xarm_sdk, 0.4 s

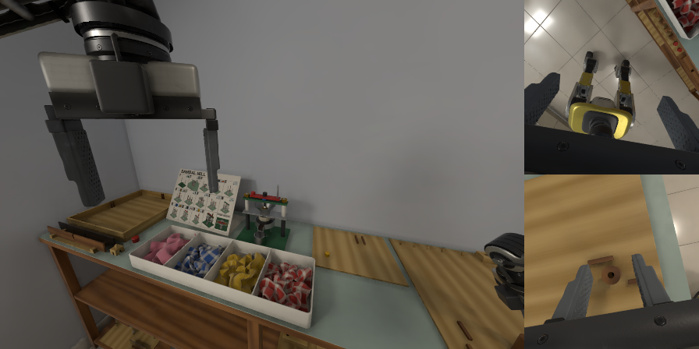R 198 -699 944, -29 -41 -87, -81 58 0, 45. L 340 31 1315, 0 0 -100, 0 -100 0, 110. Base. Camera 128 -28 1387, 91 -28 -30, -29 -96 0
right.set_servo_cartesian([197.7, -699.5, 944.5, -179.9, -30.0, -125.8])
right.set_gripper_position(349)
left.set_servo_cartesian([340.1, 30.7, 1314.9, -179.9, -0.2, 0.0])
left.set_gripper_position(850)
base.move(0.0, 0.0, 0.0)

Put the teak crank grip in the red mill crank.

right.set_servo_cartesian([198.6, -698.6, 944.9, -180.1, -30.2, -125.8])
left.set_servo_cartesian([341.5, 31.3, 1314.4, -180.0, 0.0, 0.0])
base.move(1.8, 0.1, 0.1)
